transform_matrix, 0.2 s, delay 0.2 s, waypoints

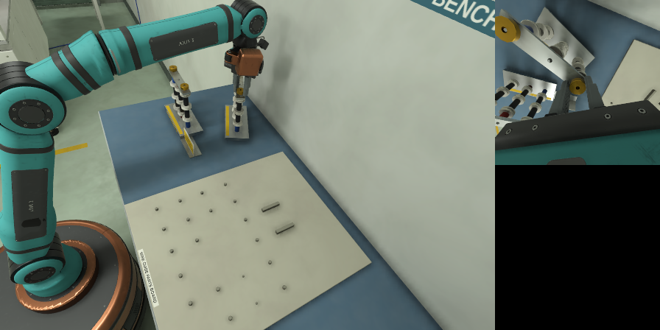R 821 -89 198, 0 0 -100, 31 -95 0, 27. Base. Camera 304 -654 701, 48 45 -75, 76 -64 10
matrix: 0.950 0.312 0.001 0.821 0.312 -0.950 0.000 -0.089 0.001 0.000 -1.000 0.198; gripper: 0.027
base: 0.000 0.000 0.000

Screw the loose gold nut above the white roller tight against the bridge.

matrix: 0.392 0.920 -0.004 0.819 0.920 -0.393 -0.003 -0.091 -0.004 -0.003 -1.000 0.198; gripper: 0.034
